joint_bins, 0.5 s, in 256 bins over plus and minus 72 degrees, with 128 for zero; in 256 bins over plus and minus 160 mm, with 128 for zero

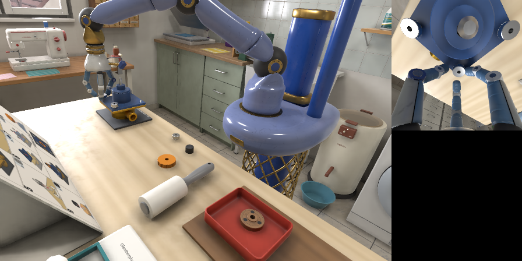R joints 38 52 -11 60 9 69 -62, 500 -407 85, 0 0 -100, 97 26 0, 34, tips 0 -26 146, 17 16 146, -23 13 147. Torso joints 560. Base. Camera 801 448 410, -60 -64 -48, -75 65 6

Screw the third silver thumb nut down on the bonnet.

130 125 134 133 122 125 102 64 128 128 128 132 128 128 128 128 128 128 128 128 128
